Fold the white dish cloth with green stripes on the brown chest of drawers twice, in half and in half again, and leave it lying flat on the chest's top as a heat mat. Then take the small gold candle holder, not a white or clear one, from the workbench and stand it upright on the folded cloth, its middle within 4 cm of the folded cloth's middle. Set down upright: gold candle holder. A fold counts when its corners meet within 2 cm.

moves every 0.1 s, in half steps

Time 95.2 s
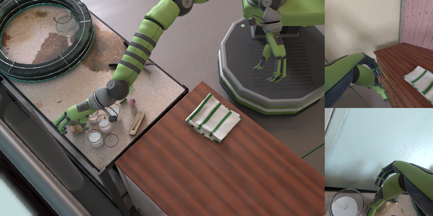C564 R406831395458590487415456473064t515487642i523566644m506566644e504771489 L578816440473589464444516581055t515494646i523424644m506423644e648712514

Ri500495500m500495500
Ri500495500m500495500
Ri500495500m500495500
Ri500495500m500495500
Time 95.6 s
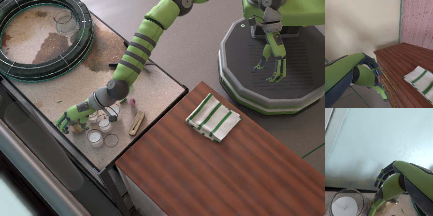C564 R406831395458590487415456473058t515487642i523560644m506560644e504771489 L578816440473589464444516581055t515494646i523424644m506423644e648712514

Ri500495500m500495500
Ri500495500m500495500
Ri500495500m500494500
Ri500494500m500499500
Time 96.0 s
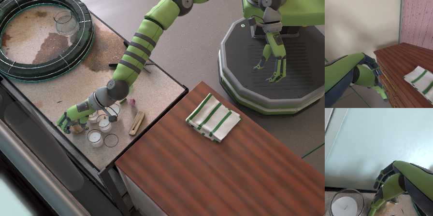C564 R406831395458590487415456473052t515487642i523553644m506554644e504771489 L578816440473589464444516581055t515494646i523424644m506423644e648712514

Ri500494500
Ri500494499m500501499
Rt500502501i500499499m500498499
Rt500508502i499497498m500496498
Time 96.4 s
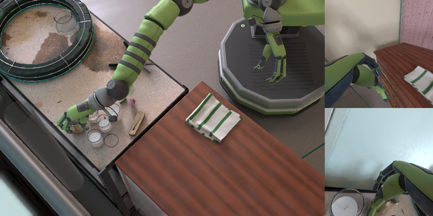C564 R406831395458590487415456473048t515487643i523547643m506554644e504771489 L578816440473589464444516581055t515494646i523424644m506423644e648712514

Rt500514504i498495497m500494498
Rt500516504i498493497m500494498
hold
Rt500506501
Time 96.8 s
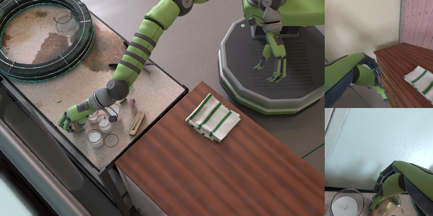C564 R406831395458590487415456473027t516503647i521541640m506548642e504771489 L578816440473589464444516581055t515494646i523424644m506423644e648712514

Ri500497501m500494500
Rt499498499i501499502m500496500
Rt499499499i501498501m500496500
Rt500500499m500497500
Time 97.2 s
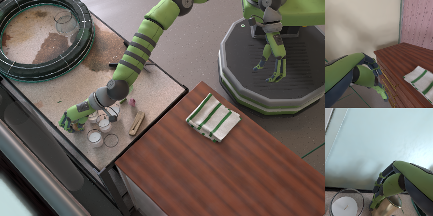C564 R406831395458590487415456473024t515503646i522539642m506544642e504771489 L578816440473589464444516581055t515494646i523424644m506423644e648712514

Rt500502500i500501500m500498500
R504488501t500501500i501507502m500503501
R506476497t500493499i503522504m501522503
R505456495498504498500t500486497i503543503m500543502
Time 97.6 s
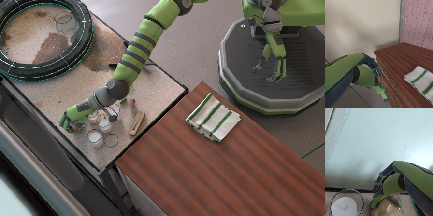C564 R406830395458590487415456473030t515503646i524547644m507550644e504771489 L578816440473589464444516581055t515494646i523424644m506423644e648712514

R505438495492510497500t500485497i500544501m499543500
R504432501487518494500
R503436508481524493500i498514498m500511498
R502452514479528491500
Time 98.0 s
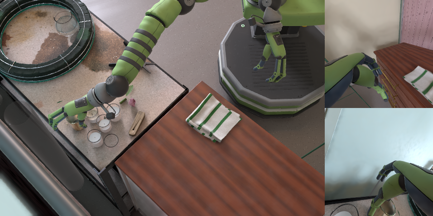C564 R406821394459590485412457482088t515488643i524591644m506592644e506768488 L578816440473589464444516581055t515494646i523424644m506423644e648712514

R503468518476532489500m500501500
R503482522474534490500
R505490522474536490500
R505494522474536490500
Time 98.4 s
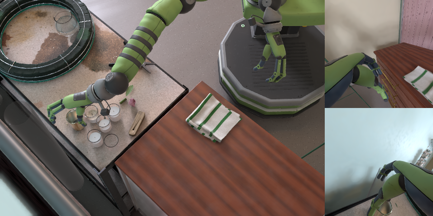C564 R406817397461590480408461504090t515488643i523593644m506593644e506767488 L578816440473589464444516581055t515494646i523424644m506423644e648712514

R505496522474534490500
R505496523474534490500
R505496523472534490500
R508500525472534488500
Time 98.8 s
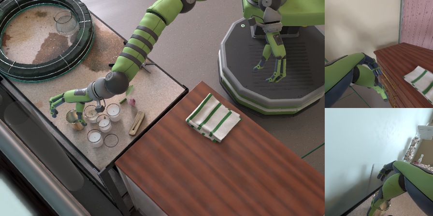C564 R407817400462589474409469526090t515488643i523593644m506593644e506766488 L578816440473589464444516581055t515494646i523424644m506423644e648712514

R508504525474536488500
R508504527474534488500
R506504525476534489500
R507504523479530491500
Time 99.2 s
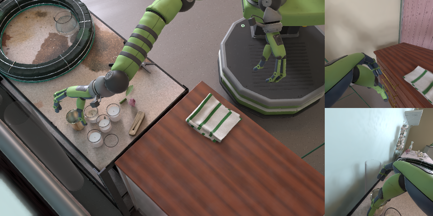C564 R408818403463587468414480547090t515488643i523593644m506593644e506765489 L578816440473589464444516581055t515494646i523424644m506423644e648712514

R505504520483524492500
R506502513487516496500
hold
R503496506
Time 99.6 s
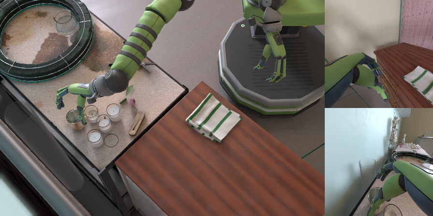C564 R408819405462586465419487557090t515488643i523593644m506593644e506765489 L578816440473589464444516581055t515494646i523424644m506423644e648712514

R503496504
hold
hold
R502508502
R502522502
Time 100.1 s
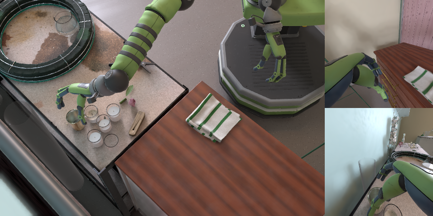C564 R408819405462586465419487558090t515488643i523593644m506593644e505765490 L578815440473589464444516581055t515494646i523424644m506423644e648712514

R502534502
R502538502
R502536502
R502534502
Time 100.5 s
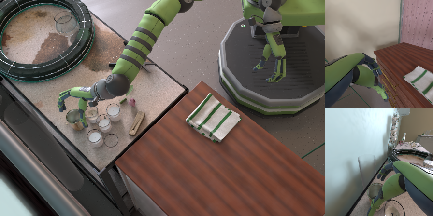C564 R408826405462586465419487557090t515488643i523593644m506593644e505767489 L578816440473589464444516581055t515494646i523424644m506423644e648712514

R502522502
hold
hold
hold
Rt500503500i500497500m500497500
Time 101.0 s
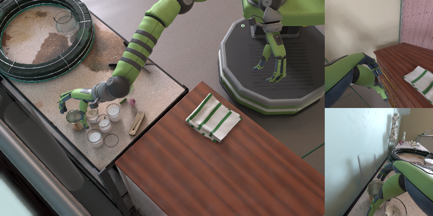C564 R408828405462586465419487557090t515488643i523593644m506593644e505769489 L578816440473589464444516581055t515494646i523424644m506423644e648712514

Rt500505501i500495500m500495500
Rt499500500i500495500m500495500
Rt500498500i500495500m500495500
Ri500495500m500495500
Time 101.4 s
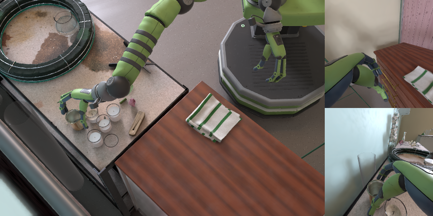C564 R408828405462586465419487557083t515489643i523588644m506588644e505769489 L578816440473589464444516581055t515494646i523424644m506423644e648712514

Ri500495500m500495500
Ri500495500m500495500
Ri500495500m500495500
Ri500495500m500495500
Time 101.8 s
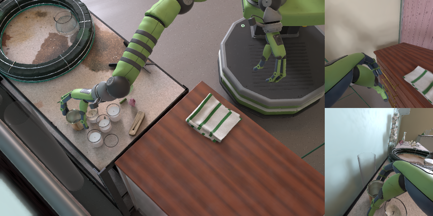C564 R408828405462586465419487557078t515488643i523581644m506581644e505769489 L578816440473589464444516581055t515494646i523424644m506423644e648712514

Ri500495500m500495500
Ri500495500m500495500
Ri500495500m500495500
Ri500495500m500495500
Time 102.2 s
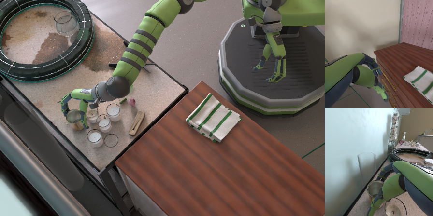C564 R408828405462586465419487557072t515488643i523575644m506575644e505769489 L578816440473589464444516581055t515494646i523424644m506423644e648712514

Ri500495500m500495500
Ri500501500m500495500
Ri500499500m500499500
Rt500507502i499496499m500499499
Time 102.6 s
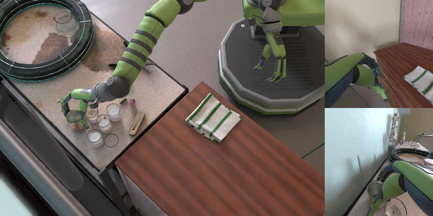C564 R408828405462586465419487557070t515487643i523573644m506571644e505769489 L578816440473589464444516581055t515494646i523424644m506423644e648712514

Rt500513504i499491498m500497498
Rt500516505i499489498m500494498
Rt500513503
Ri499489497m500493498
hold
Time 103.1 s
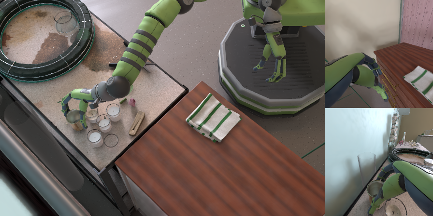C564 R408828405462586465419487557064t515492644i523572644m506571644e505769489 L578816440473589464444516581055t515494646i523424644m506423644e648712514

hold
R503490504
R503484504
R501476504
R501474504
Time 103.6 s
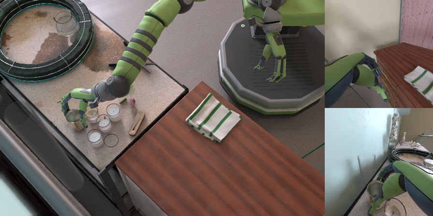C564 R408827405462586465419487557065t515492644i523572644m506571644e505768489 L578816440473589464444516581055t515494646i523424644m506423644e648712514

hold
R503486504
hold
hold
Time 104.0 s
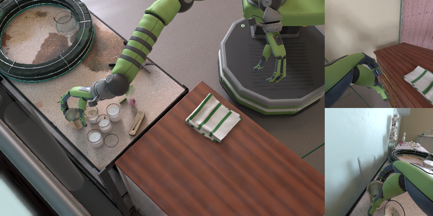C564 R408825405462586465419487557065t515492644i523572644m506571644e505767489 L578816440473589464444516581055t515494646i523424644m506423644e648712514

hold
hold
R501472504500496500500
R499448506500494500500t501510503m500495499
R495418509500490500500
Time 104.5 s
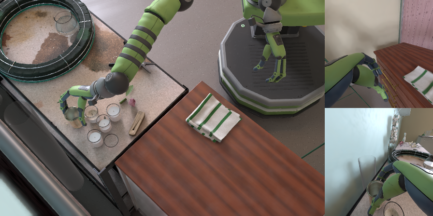C564 R408822405462586465418487556064t515492644i523572644m506571644e505765490 L578816440473589464444516581055t515494646i523424644m506423644e648712514

R497404508500486500500
R507398509500482500500
R524402511500478500500
R556426510500472500500e494408572
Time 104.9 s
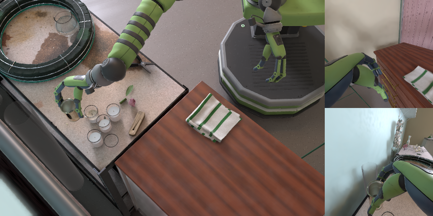C564 R408808406465586462414487549064t515493645i523572644m506571644e504756496 L578816440473589464444516581055t515494646i523424644m506423644e648712514

R588454508500468500500e500400583
R616478508500464500500
R632488508500460498500
R640492506500458498500
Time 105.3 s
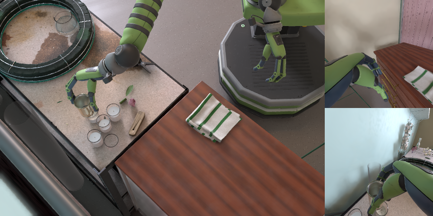C564 R424802407473585456406487533064t515493645i523572644m506571644e505739509 L578816440473589464444516581055t515494646i523424644m506423644e648712514

R644494506500456498500
R644498506500458498500
R645500508500458498500
R644504506502460498500e533442546
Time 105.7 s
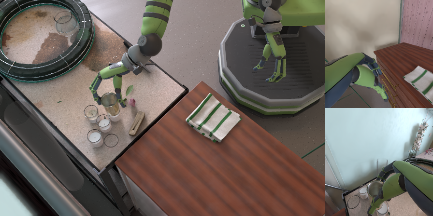C564 R447802407484585451401487510064t515493645i523572644m506571644e511726519 L578816440473589464444516581055t515494646i523424644m506423644e648712514

R642506506502460498500e532450540
R642510504502460498500e529458534
R642510504500460500500t500508501i499490498e530460528
R642512504500460500500e530464524
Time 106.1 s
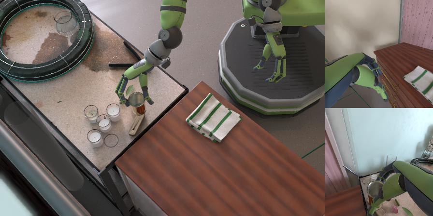C564 R469804408495586449401487489064t515492645i523572644m506571644e516718525 L578816440473589464444516581055t515494646i523424644m506423644e648712513

R642512504500462500500e529468520
R642512504500462498500e527474516
R642510504500462498500e524476515
R640512504500462498500e520482509
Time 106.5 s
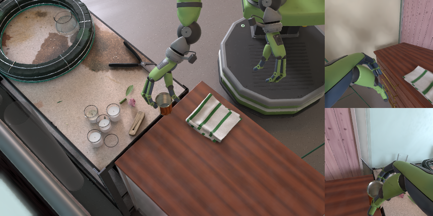C564 R492806408505586449406487469065t515491644i523572644m506571644e521713528 L578816440473589464444516581055t515494646i523424644m506423644e648712513

R636516503500464500500e515488504
R630524504502468500500e506498497
R626530502502474500500
R622534503500476498500
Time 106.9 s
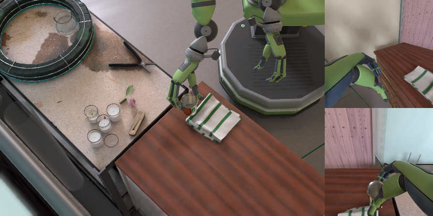C564 R513810409514586451413487452065t515491644i523572644m506571644e522712528 L578816440473589464444516581055t515494646i523424644m506423644e648712513

R620536503500478498500
R605538503500480498500
R587540502500484500500
R559546502500488500500e466538473
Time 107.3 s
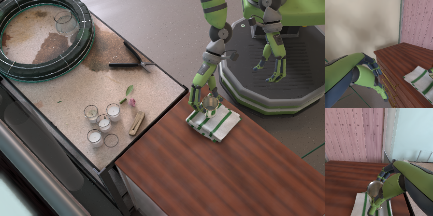C564 R530816409520586453419488443065t515491644i523572644m506571644e520714524 L578815440473589464444516581055t515494646i523424644m506423644e648712513

R535550501
R514546502
R505536503
R502526502
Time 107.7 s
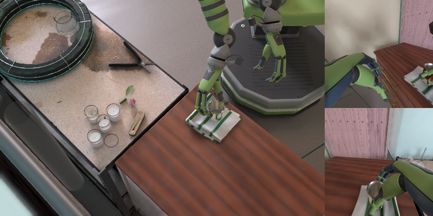C564 R535824409522586454421488440065t515491644i523572644m506571644e515720521 L578816440473589464444516581055t515494646i523424644m506423644e648712513

R500520502
R500514502
R502508502
hold
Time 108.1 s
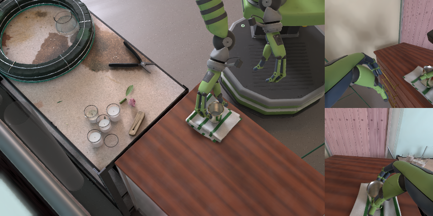C564 R534827409522586454421488440065t515491644i523572644m506571644e513723519 L578816440473589464444516581055t515494646i523424644m506423644e648712513

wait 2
Rt501506502i499494499m500497499
Rt500501501i500499500m500499500
Rt500499500i500501500m500501500
Rt500498503i500501500m500502500
Rt500500501i500502500m500502500
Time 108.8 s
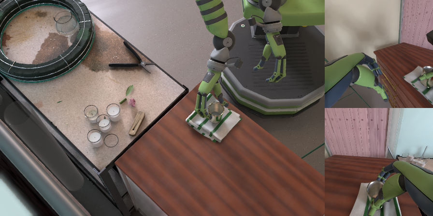C564 R535827409522586454421488440068t515490645i523573644m506572645e513723519 L578816440473589464444516581055t515494646i523424644m506423644e648712513

Rt500499499i500503500m500503500
Rt500491497i500513500m500512500
Rt500486497i500522500m500519500
Rt500485497i500522500m500520500
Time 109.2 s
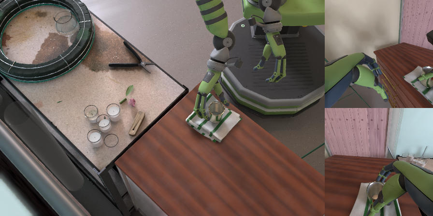C564 R535827409522586454421488440088t515482644i523587645m506584645e513723519 L578816440473589464444516581055t515494646i523424644m506423644e648712513

Ri500514499m500516499
Rt500496499i500505499
Rt500501500
Rt500503502
